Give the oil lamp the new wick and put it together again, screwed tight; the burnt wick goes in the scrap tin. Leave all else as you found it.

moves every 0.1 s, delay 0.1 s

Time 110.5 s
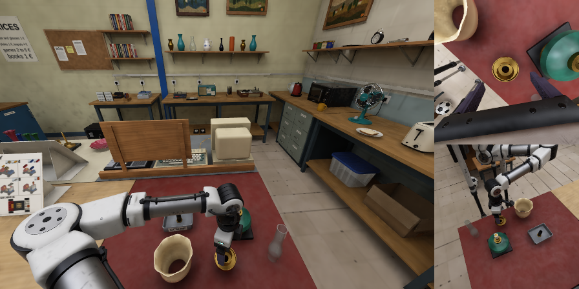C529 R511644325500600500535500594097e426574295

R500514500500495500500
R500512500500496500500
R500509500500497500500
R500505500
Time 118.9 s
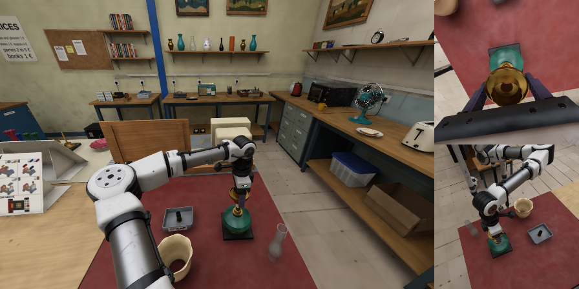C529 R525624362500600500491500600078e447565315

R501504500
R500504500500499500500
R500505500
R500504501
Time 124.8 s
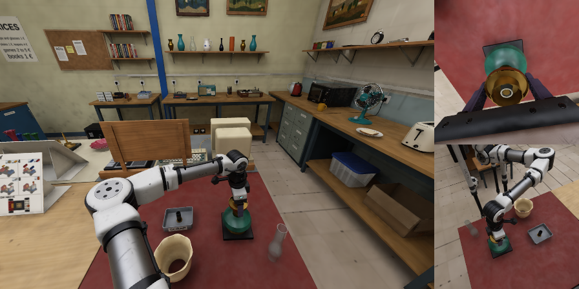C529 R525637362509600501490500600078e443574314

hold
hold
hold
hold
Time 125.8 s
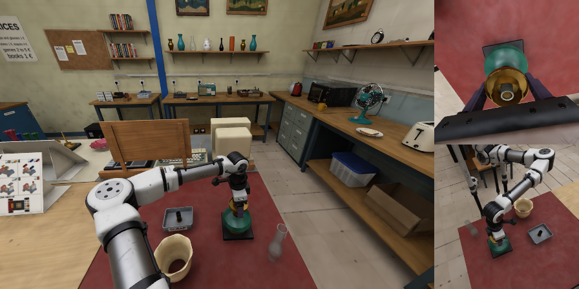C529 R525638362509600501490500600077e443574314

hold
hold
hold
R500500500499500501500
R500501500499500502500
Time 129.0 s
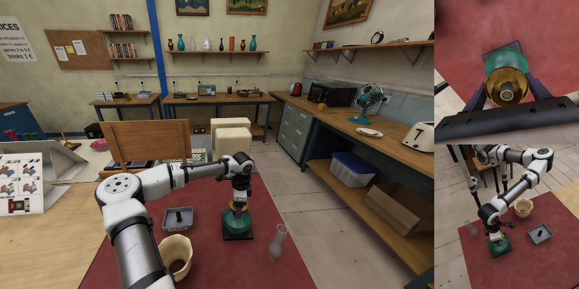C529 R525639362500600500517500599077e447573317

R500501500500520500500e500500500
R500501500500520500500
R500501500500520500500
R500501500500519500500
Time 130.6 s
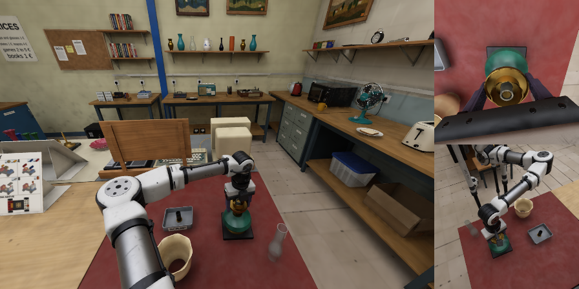C529 R525639362500600500597500524077e446575317

R499501499500519500500e500500500
R499501499500520500500
R499501500500520500500
R499501500500519500500
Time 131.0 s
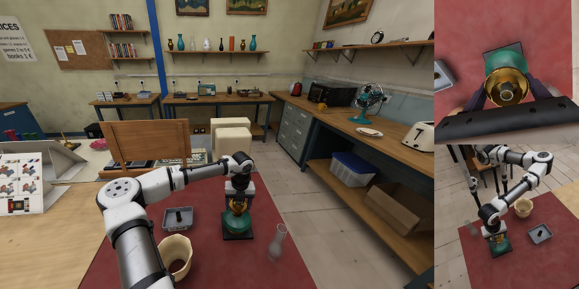C529 R525639362500600500600500491077e446577317

R499501500500519500500
R500501500500520500500e500499500
R500501500500520500500
R500501500500519500500
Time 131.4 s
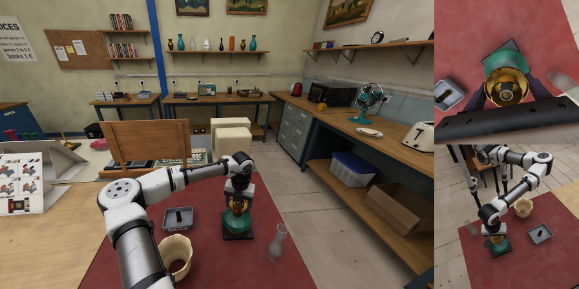C529 R525639362500600500594500465077e446577317

R500500500501519500500
R500500500501519500500
R500500500500519501500
R500500500500520501500e500498500
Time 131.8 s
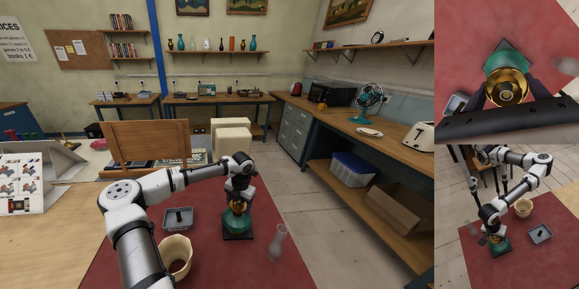C529 R525639362501600500580500440077e446578317

R500500500501520500500
R500500500501519500500
R500500500501519500500
R500500500501520500500
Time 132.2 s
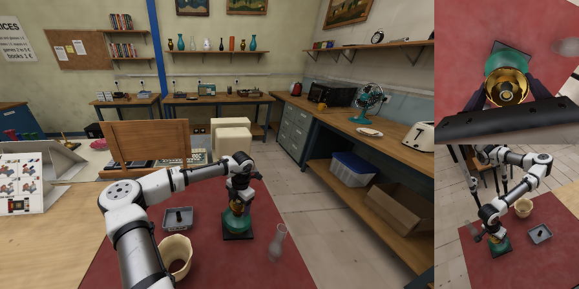C529 R525639361500600500556500417077e446579317

R500500500501520500500e500498500
R499500500501519500500
R500500500501519500500
R500500499501519501500
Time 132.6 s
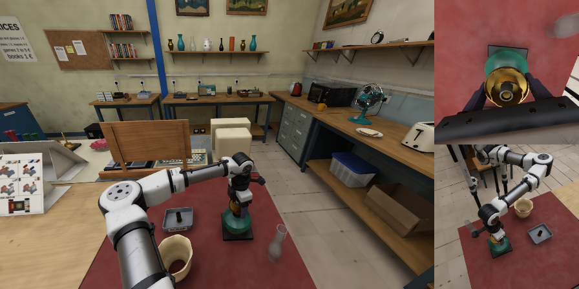C529 R525640361500600500529500404077e446580317

R500500499501520500500
R500500500501520500500
R500500500501519500500e501498500
R500500500501519500500
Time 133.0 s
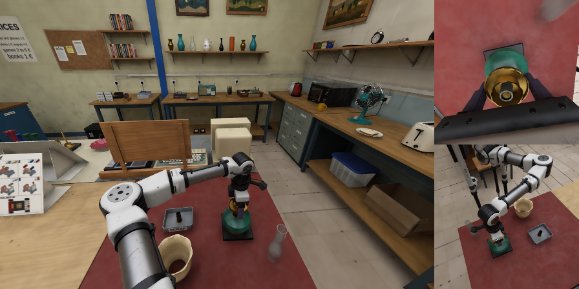C529 R525640361500600500503500400077e446580317

R500500500501520500500
R500500500501520500500
R500500500501519500500
R500500500501519500500e500499500
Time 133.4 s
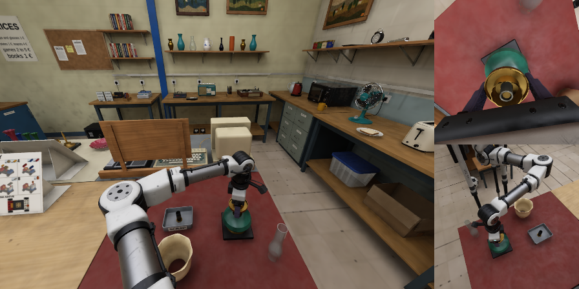C529 R525639361500600500471500404077e446580317

R500501500501520500500
R500501500501520500500
R499500500501519500500
R499500500501519500500
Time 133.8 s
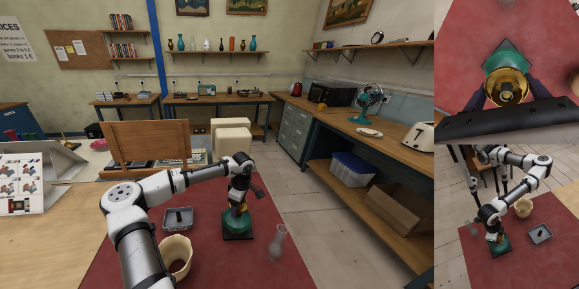C529 R525639361500600500447500415077e446580317

R499500500501519500500e499499499
R500500500500520500500
R500500500500520500500
R500500500500519499500
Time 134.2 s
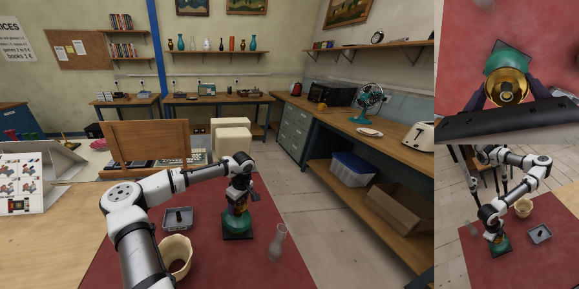C529 R525639361499600500424500435077e446580317

R500500500500519499500e499498499
R500500500500520500500
R499500500500520500500
R499500500500519499500
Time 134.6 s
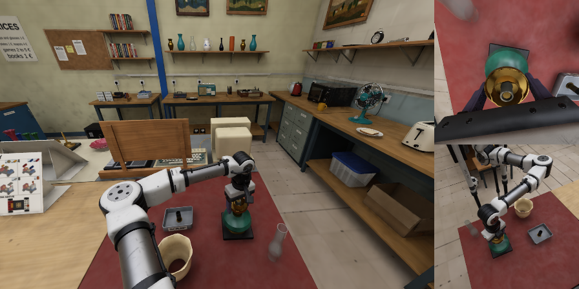C529 R525639361500600500407500463077e446580317

R499500500500519500500
R500500500500519500500
R500500500500519499500e499498499
R500500500500520500500
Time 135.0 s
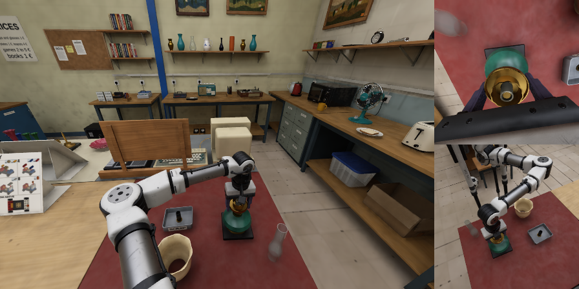C529 R525639361500600500400500492077e446580317

R500500500500520500500
R500500500500519499500
R499500500500519500500
R499500499500519500500
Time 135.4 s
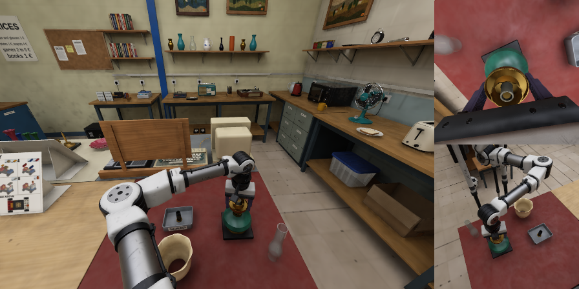C529 R525639361500600500402500521077e446581317

R500500500500516500500
R500499500500511500500e500498500
R500499500500506500500
hold
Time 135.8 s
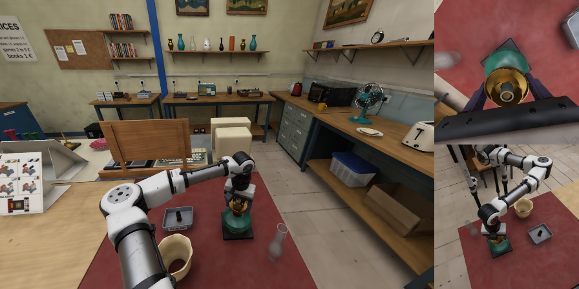C529 R525639361500600500407500538077e446582317

hold
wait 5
R500499500500503500500
R500499500500507500500
R500499500500510500500
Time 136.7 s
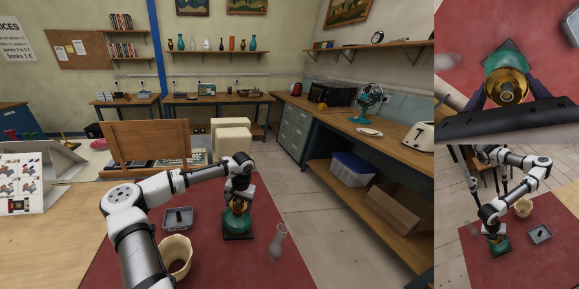C529 R525639361500600500408500540077e446581317

R500499500500513500500
R500499500500515500500
R500498500500516500500e500497500
R500498500500516500500
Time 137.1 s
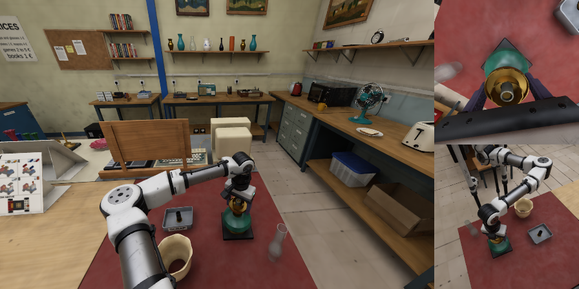C529 R525639361500600500417500556077e446582317

R500498500500515500500
R500498499500512500500
R500498499500508500500
R500498499500504500500
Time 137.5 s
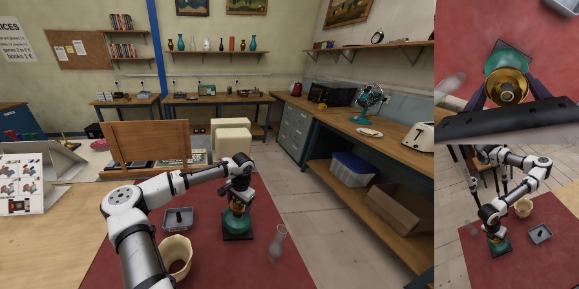C529 R525640361500600500432500574077e446583317

R500497499500502500517
hold
hold
hold
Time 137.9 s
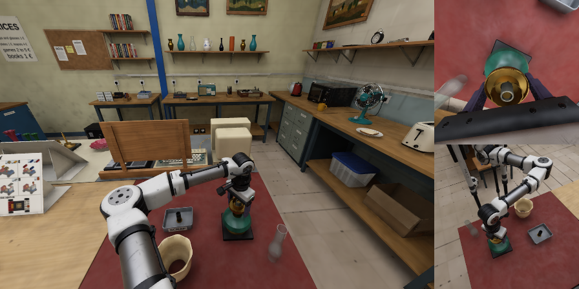C529 R525640361500600501434500575077e446583317

hold
hold
R500501500500498500500
R499500500500488500500
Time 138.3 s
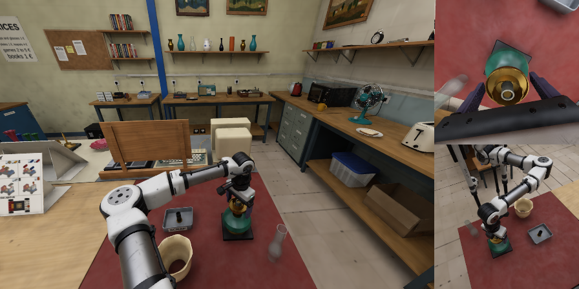C529 R525639361500600501434500575094e446583317

R499500500500476500500e499497499
R500500500500463500500
R500500500500452500500e500498500
R500500500500447499500
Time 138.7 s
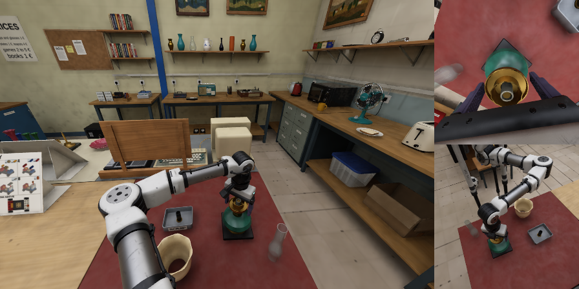C529 R525638361500600501413499549094e446581317

R500500500500446499500e501497500
R501500501500446500500
R501499501500446500500e501497501
R500500500500446500500e500496500
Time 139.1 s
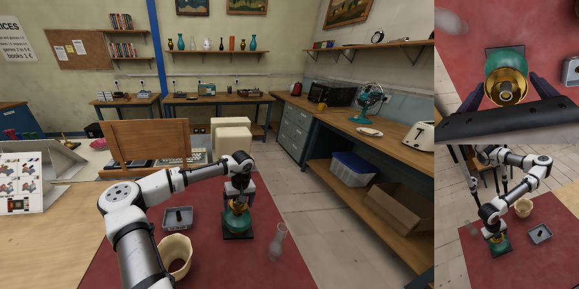C529 R525638361500600500408500462094e446579317

R500501499500446500500
R500501500500446500500e500498500
R500499501500446500500
R500501500500446500500e500496500
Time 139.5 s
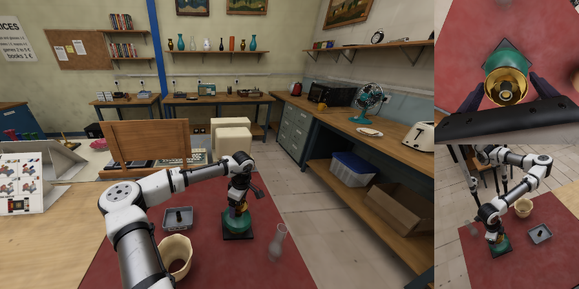C529 R525639361500600501464500407094e446580317

R500501500500446500500
R500500500500446499500e501496500
R501500500500446499500
R500499500500446500500e501495500
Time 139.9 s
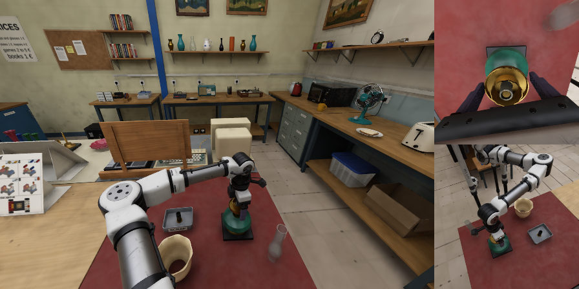C529 R525639361500600500543500410094e446578317

R499499500500446500500
R499500500500446500500e499495499
R500500500500447500500
R500500500500447500500e501495500
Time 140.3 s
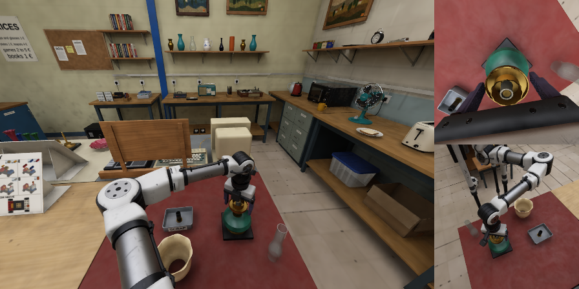C529 R525639361500600501595500469094e446576317

R500500500500446499500
R500499500500446499500e500494499
R500499500500446499500
R500500500500446500500e501494500
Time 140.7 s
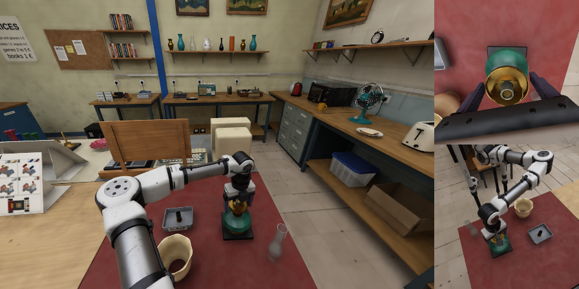C529 R525639361500600500592500538094e446574316

R500501500500446500500
R500500500500446500500e501493500
R500500500500448499500
R500500500500457499500e501494499
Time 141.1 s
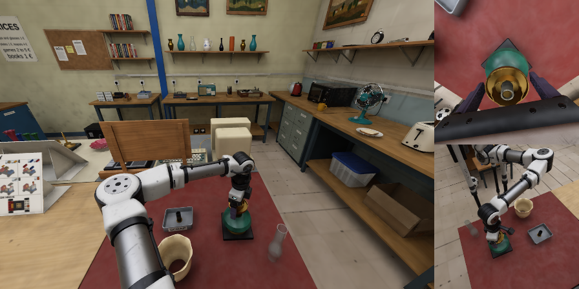C529 R525639361500600500536500593094e447572316

R500500500500469500500
R500499501500484500500
R500499501500495500500
R500500500
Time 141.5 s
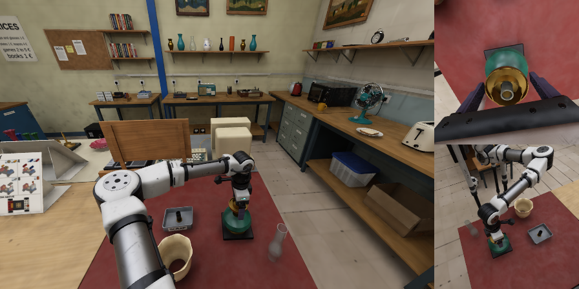C529 R525638362500600500488500599094e447570316

hold
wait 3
R500501500
hold
hold
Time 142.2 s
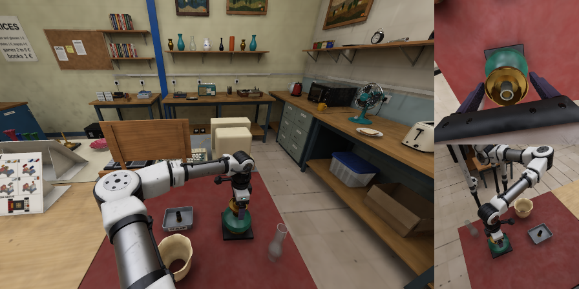C529 R525638362500600500488500599094e447570316

hold
R501501500500500500489
R501502500500500500460
R500502500500500500460
R500501500500500500460
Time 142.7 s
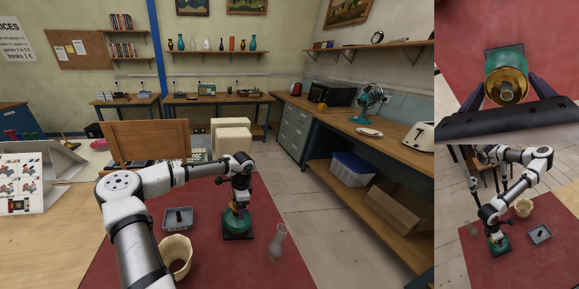C529 R525639362500600500488500599083e447570317

R500500500500500500460
R500500500500501500490
R500501500500504500490
R500501500500508500490
R500501500500513500500
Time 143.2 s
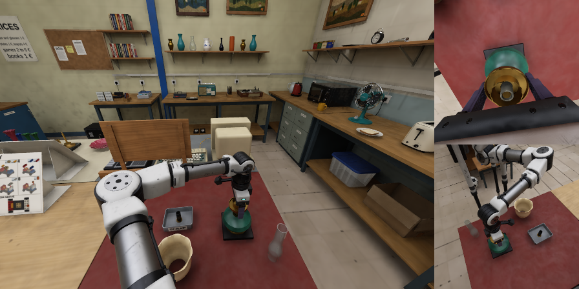C529 R525639362500600500492500600079e447571317

R500501500500518500500
R500501500500519500500e499501500
R499501500500519500500
R499501500500520500500
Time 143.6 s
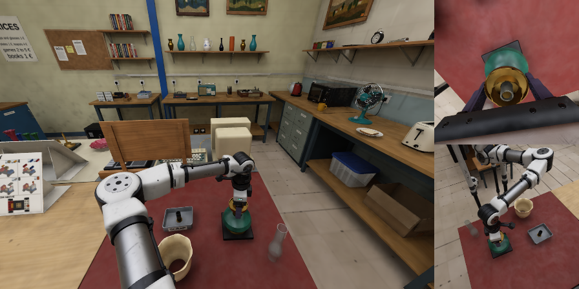C529 R525640362500600500514500599079e447572317

R499501500500520500500
R499501500500520500500
R499501500500519500500e499500499
R499501500500519500500
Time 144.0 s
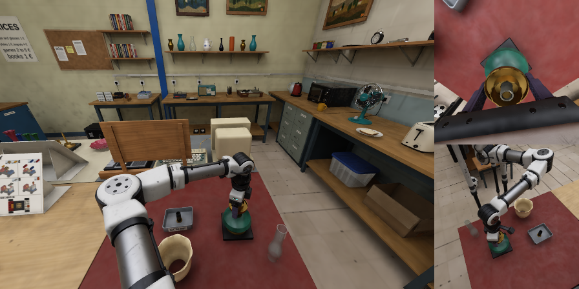C529 R525640362500600500543500590079e446574317

R499501500500520500500
R499501500500520500500
R499501500500519500500
R499501500500519500500e500499500
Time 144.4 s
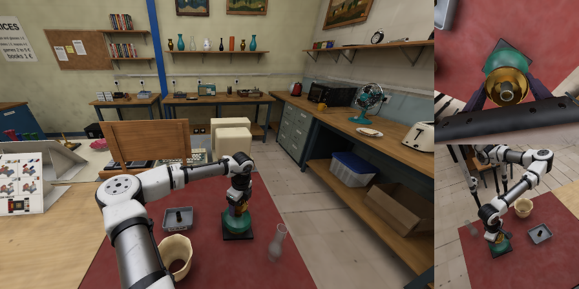C529 R525639362500600500567500574079e446574317

R499501500500519500500
R499501500500520500500
R499501500500520500500
R499501500500519500500
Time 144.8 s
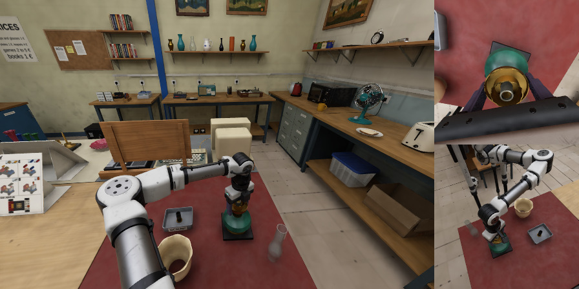C529 R525640362500600500588500548079e446575317

R499501500500519500500
R500501500500520500500e500500500
R500501500500520500500
R500501500500519500500
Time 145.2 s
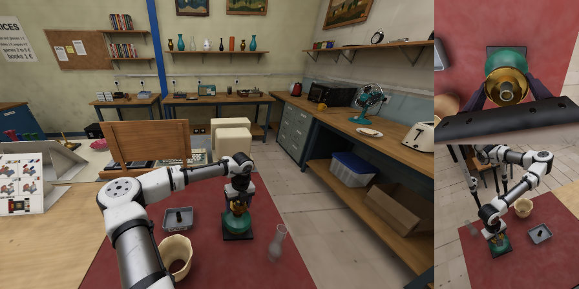C529 R525640362500600500598500521079e446576317

R500501500500519500500
R500501500500519500500
R501501500500519500500e500499500
R500501500500520500500
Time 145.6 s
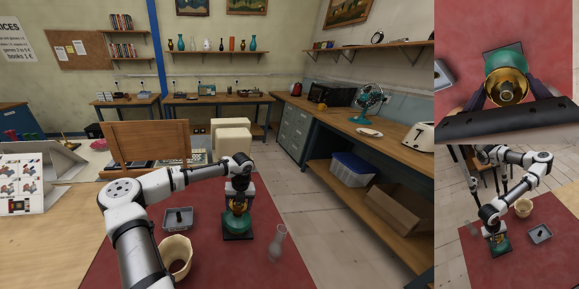C529 R525640362500600500600500492079e446576317

R500501500500520500500
R500500500500519500500
R500500500500519500500
R500500500501520500500
